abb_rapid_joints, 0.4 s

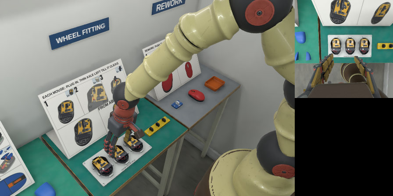R joints -16 7 30 109 -8 27 31, 513 119 160, 13 -3 -99, -13 -99 1, 75. Torso joints 255. Base. Camera 148 563 910, 38 -65 -66, -82 -56 8
MoveAbsJ [-15.9,7.3,30.4,109.1,-8.5,26.5,30.6], vmax, fine, tool0;
g_MoveTo 75.3;
Set_torso [255.0];
Set_base [0.0,0.0,0.0];

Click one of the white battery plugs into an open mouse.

MoveAbsJ [-21.2,12.8,37.8,103.8,-21.2,16.3,50.9], vmax, fine, tool0;
g_MoveTo 17.1;
Set_base [0.0,0.1,0.0];
